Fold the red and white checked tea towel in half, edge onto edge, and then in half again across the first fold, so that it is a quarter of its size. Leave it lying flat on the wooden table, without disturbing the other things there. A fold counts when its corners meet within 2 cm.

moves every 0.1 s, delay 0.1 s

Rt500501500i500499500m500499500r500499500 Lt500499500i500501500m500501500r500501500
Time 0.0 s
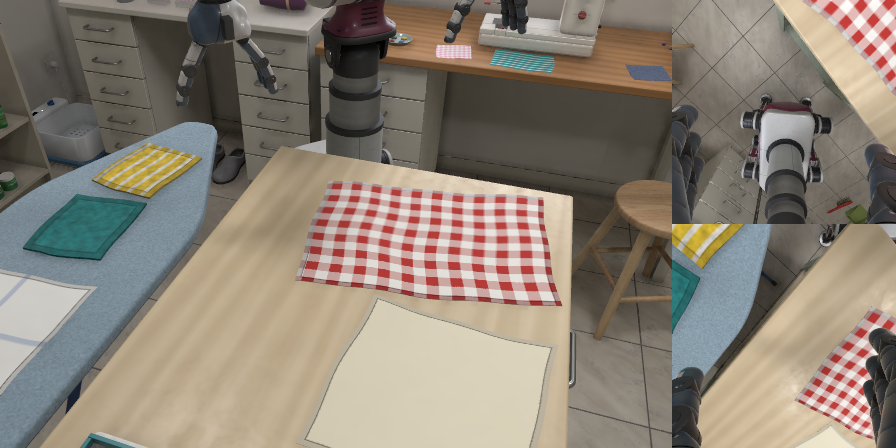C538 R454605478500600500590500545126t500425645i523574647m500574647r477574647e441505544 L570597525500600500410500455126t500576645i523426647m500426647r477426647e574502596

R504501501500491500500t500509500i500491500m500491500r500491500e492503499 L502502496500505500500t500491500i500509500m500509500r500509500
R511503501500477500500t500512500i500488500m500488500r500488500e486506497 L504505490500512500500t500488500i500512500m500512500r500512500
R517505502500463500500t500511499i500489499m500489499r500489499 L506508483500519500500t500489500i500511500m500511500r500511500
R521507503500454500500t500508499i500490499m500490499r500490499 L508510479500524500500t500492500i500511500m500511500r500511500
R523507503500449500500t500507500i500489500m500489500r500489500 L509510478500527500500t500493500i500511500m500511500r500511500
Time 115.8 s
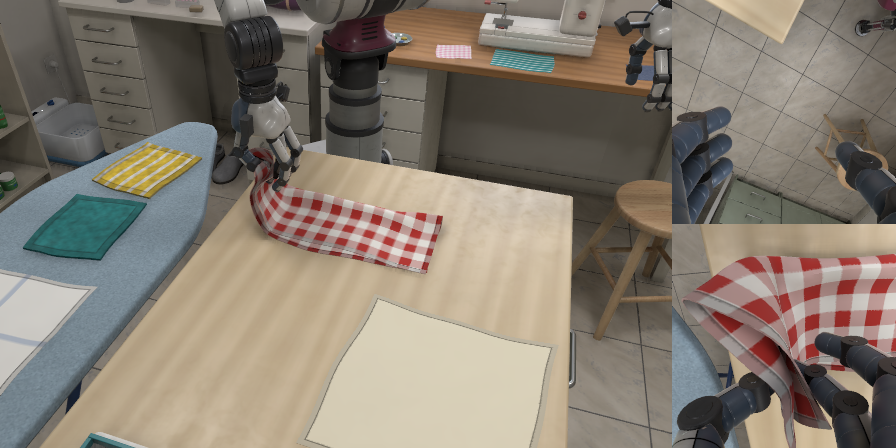C538 R470639467500600500595500468000t500492642i523533646m500508649r477532646e445528520 L637611489500600500491500600083t500551645i523450647m500450646r477450646e613554565

R538487484
R541492484501501502500
R541497484501501502500e530512485
R541500484e526516484
R541501484500501501500e529518484
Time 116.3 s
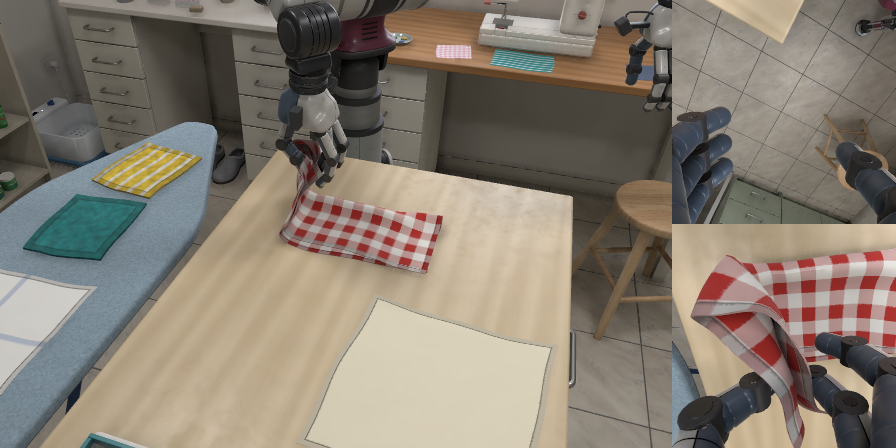C538 R490632459495600502594505465000t500493641i523533646m500508649r477532646e459531515 L637611489500600500491500600083t500551645i523450647m500450646r477450646e613554565

R541501484500501502500e534518487
R541502484500501502500e535520488
R538503485501501502500e527523489
R533502487e522523489
R526502489500500501500e520519493
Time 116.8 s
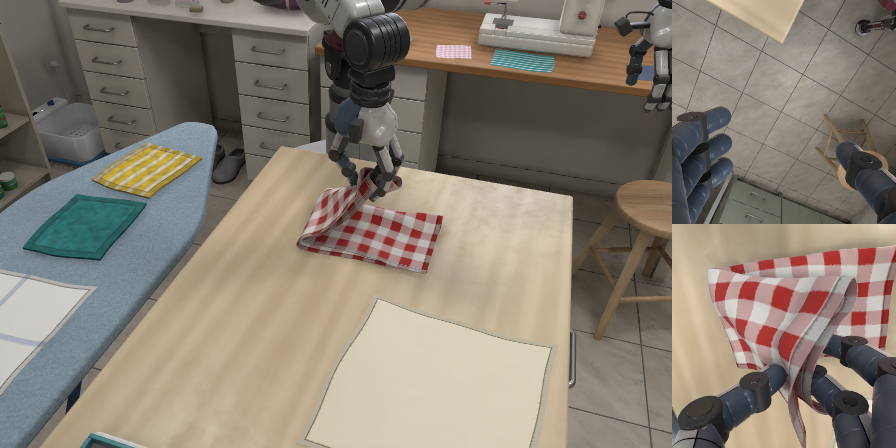C538 R513633450492600504593509464000t500493641i523533646m500508650r477532646e477544506 L637611489500600500491500600083t500551645i523450647m500450646r477450646e613554565

R522501491
R514501495
R505501498500501500500
hold
hold
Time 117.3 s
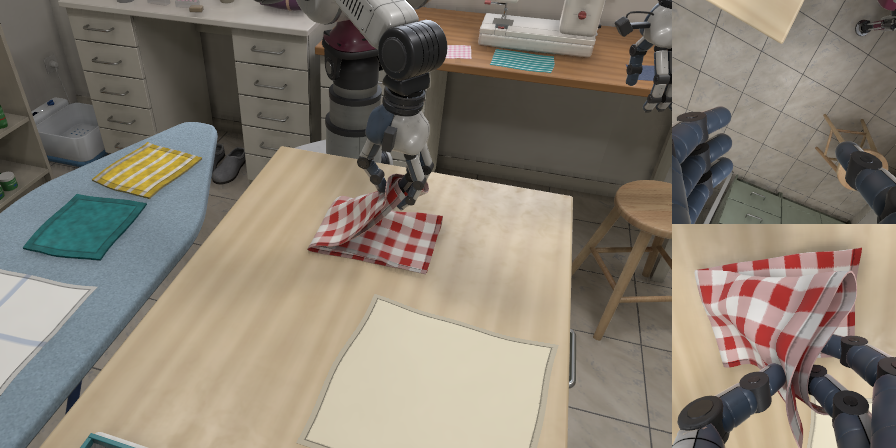C538 R521634447491599504592510463000t500493641i523533646m500508650r477532646e483549505 L637611489500600500491500600083t500551645i523450647m500450646r477450646e613554565

hold
hold
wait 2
R507505498500499501500
R514510496e511516495
R519517494500499502500e514525494
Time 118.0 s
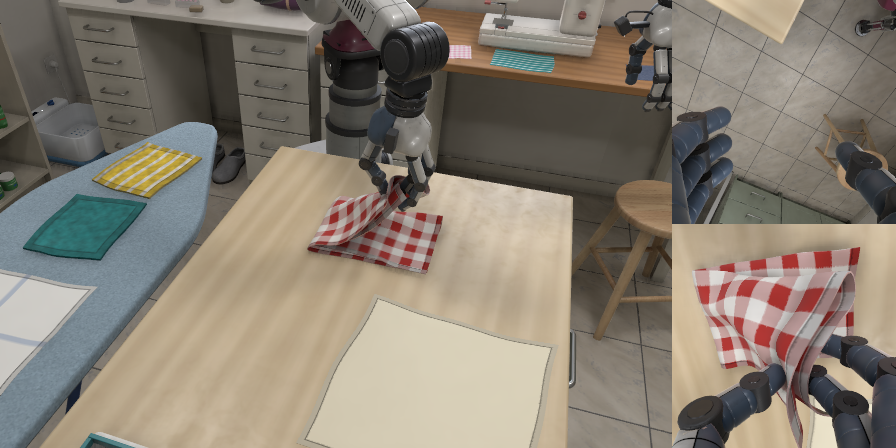C538 R523636446490599504593511464000t500493641i523533646m500508650r477532646e485552504 L637611489500600500491500600083t500551645i523450647m500450646r477450646e613554565

R518521492
R516526493500500502500
R515529495
R512530495500500501500
R509527496
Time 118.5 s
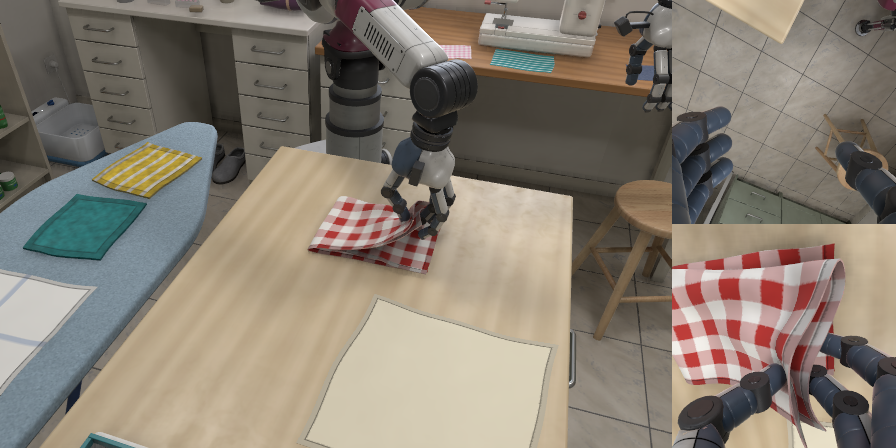C538 R531648443487599505592514464000t500493641i523533646m500508650r477532646e493565502 L637611489500600500491500600083t500551645i523450647m500450646r477450646e613554565

R505522498
R503516499
R502509500
R501503500
hold
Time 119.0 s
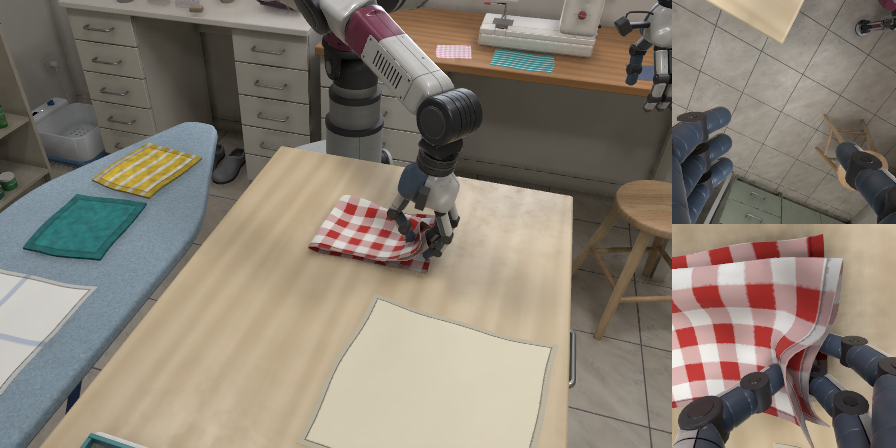C538 R533656442487599505592514464000t500493641i523533646m500508650r477532646e497575501 L637611489500600500491500600083t500551645i523450647m500450646r477450646e613554565

hold
hold
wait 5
Ri500514501m500506500r500514501
hold
Ri500514500m500506500r500514500
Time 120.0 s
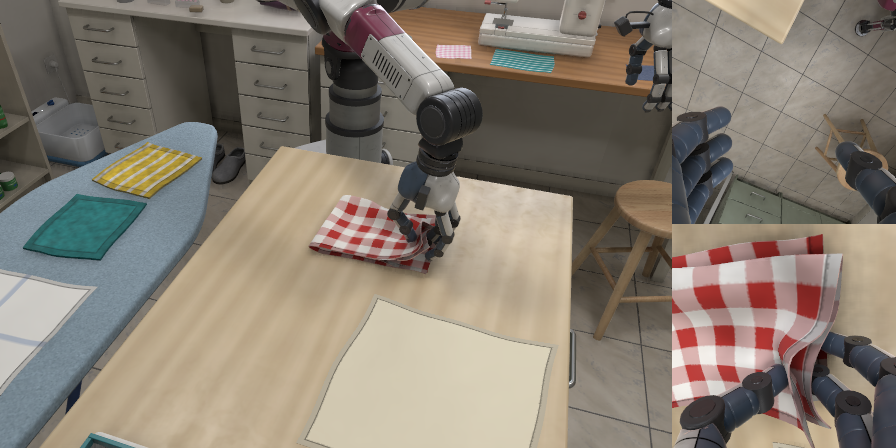C538 R533656442487599505592514464000t500499638i523539647m500513650r477539647e497574501 L637611489500600500491500600083t500551645i523450647m500450646r477450646e613554565

Ri500514499m500508500r500514499
Ri500512499m500508500r500512499
Rm500509500
Rm500510500
Rm500510500
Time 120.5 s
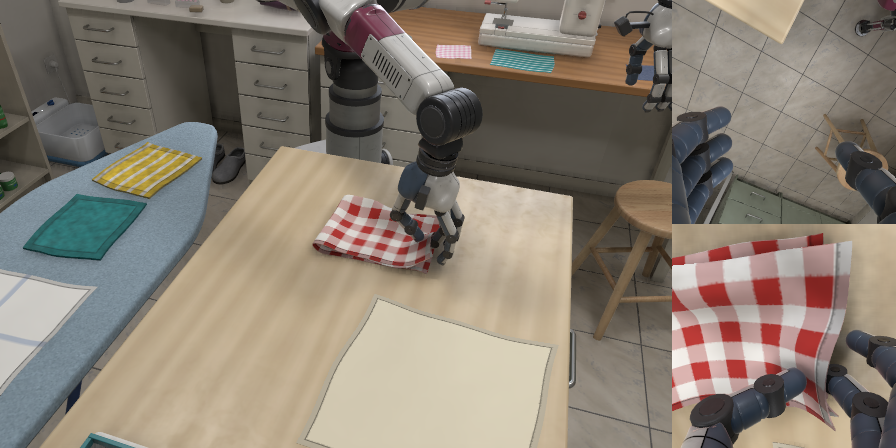C538 R533656442487599505592514464002t500507633i523557646m500527650r477557647e497575501 L637611489500600500491500600083t500551645i523450647m500450646r477450646e613554565

Rm500510500
Rm500510499
Rm500510499
Rm500510499
Rm500511499
